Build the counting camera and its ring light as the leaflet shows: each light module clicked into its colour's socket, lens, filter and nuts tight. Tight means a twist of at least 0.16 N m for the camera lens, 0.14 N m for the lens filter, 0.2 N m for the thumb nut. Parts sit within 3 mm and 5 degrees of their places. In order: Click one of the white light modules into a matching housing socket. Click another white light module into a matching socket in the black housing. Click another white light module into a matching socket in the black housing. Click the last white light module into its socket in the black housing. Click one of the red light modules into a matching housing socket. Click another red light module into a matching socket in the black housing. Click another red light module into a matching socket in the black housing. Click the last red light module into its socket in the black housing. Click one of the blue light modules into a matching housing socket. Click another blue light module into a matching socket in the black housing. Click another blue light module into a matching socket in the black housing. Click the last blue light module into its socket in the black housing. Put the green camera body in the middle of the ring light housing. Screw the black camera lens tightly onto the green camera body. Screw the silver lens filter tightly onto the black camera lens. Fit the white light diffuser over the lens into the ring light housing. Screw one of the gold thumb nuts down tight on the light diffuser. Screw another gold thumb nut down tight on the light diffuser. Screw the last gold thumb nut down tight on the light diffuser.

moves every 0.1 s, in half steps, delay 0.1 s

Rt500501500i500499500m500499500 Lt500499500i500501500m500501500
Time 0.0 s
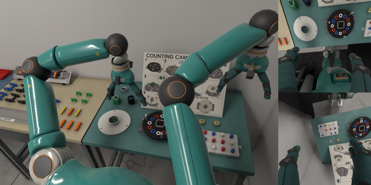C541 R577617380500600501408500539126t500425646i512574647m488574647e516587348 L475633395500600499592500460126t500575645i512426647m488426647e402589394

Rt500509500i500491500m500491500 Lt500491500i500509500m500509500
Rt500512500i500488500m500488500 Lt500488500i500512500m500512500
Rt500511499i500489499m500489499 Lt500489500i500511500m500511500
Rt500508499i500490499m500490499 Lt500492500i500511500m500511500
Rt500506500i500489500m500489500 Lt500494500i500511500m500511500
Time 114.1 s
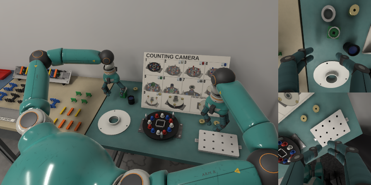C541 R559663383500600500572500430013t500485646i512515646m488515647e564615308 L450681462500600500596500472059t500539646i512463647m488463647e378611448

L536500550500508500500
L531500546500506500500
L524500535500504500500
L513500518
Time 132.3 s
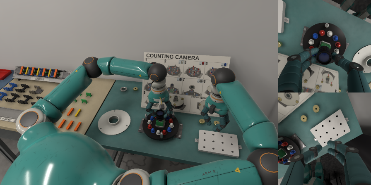C541 R559663383500600500572500430013t500485646i512515646m488515647e564615308 L508672409500600500400500492032t500525645i512476648m488476647e438617435

L498500501500424500500t500503499i500497499m500496499
L499498498502400499500t500505500i500493500m500495500
L501498497502388499500i500494499m500496500
L502500499500386500500i500497500
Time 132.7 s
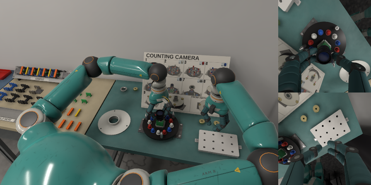C541 R559663383500600500572500430013t500485646i512515646m488515647e564615308 L507671409500600501423500436041t500530645i512471647m488472647e438616434

L500502500499386498500e500482496
L500500500501386497500
L500498500500388500500i500501500
L503500501500388500500
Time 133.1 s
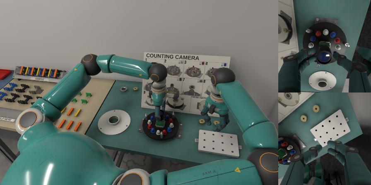C541 R559663383500600500572500430013t500485646i512515646m488515647e564615308 L507672409500600500496500400044t500531645i512469647m488470647e438612433

L503500501499386498500
L500500500501386497500e497480495
L500500500502386499500
L500498500500388500500
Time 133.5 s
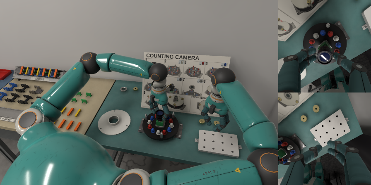C541 R559663383500600500572500430013t500485646i512515646m488515647e564615308 L508672409500600500572500430044t500531645i512470647m488470647e437609432

L501500502499388498500
L501500502499386498500e499478491
L501500502500386500500
L500498500500386500500
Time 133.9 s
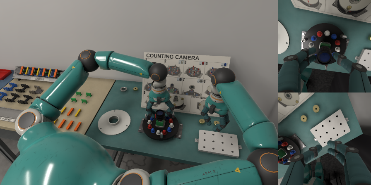C541 R559663383500600500572500430013t500485646i512515646m488515647e564615308 L508672409500600500600500507044t500531645i512470647m488470647e437604430

L500500500500388500500
L499500503502388499500
L498500501500386500500
L500500500499386498500e498472485
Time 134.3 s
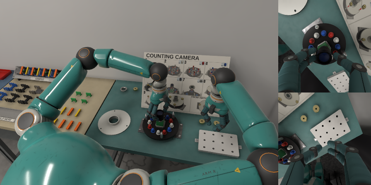C541 R559663383500600500572500430013t500485646i512515646m488515647e564615308 L508672409500600501562500579044t500531645i512470647m488470647e437601428

L500500500499386498500
L499498498502386499500
L497500499500388500500
L498500501500396500500
